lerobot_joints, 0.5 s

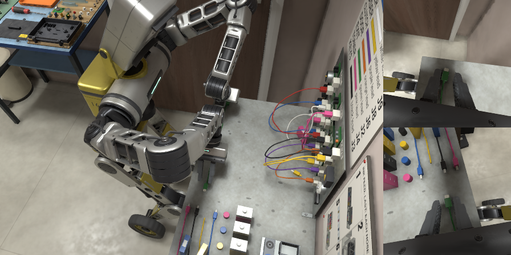R joints 122 20 -123 124 -76 91 -2, 322 -177 49, 3 -55 -84, -100 -5 0, 23. L joints 118 18 -118 125 -74 95 4, 301 165 52, 2 58 -82, 100 -3 0, 23. Torso joints 330. Base. Camera 491 -594 939, -25 54 -81, 94 32 -8
{"right_j1.pos": 121.5, "right_j2.pos": 20.4, "right_j3.pos": -123.1, "right_j4.pos": 124.1, "right_j5.pos": -75.8, "right_j6.pos": 91.0, "right_j7.pos": -2.2, "right_grip.pos": 21, "left_j1.pos": 118.1, "left_j2.pos": 18.3, "left_j3.pos": -118.3, "left_j4.pos": 125.3, "left_j5.pos": -73.8, "left_j6.pos": 95.5, "left_j7.pos": 4.2, "left_grip.pos": 21, "t1.pos": 329.6, "forward.pos": 0.0, "left.pos": 0.0, "turn_left.pos": 0.0}

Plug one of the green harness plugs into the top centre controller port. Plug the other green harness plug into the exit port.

{"right_j1.pos": 116.5, "right_j2.pos": 17.2, "right_j3.pos": -126.4, "right_j4.pos": 122.3, "right_j5.pos": -80.1, "right_j6.pos": 89.1, "right_j7.pos": 0.3, "right_grip.pos": 21, "left_j1.pos": 113.6, "left_j2.pos": 15.4, "left_j3.pos": -122.3, "left_j4.pos": 124.2, "left_j5.pos": -78.6, "left_j6.pos": 91.7, "left_j7.pos": 6.8, "left_grip.pos": 21, "t1.pos": 330.3, "forward.pos": 0.0, "left.pos": 0.0, "turn_left.pos": 0.0}
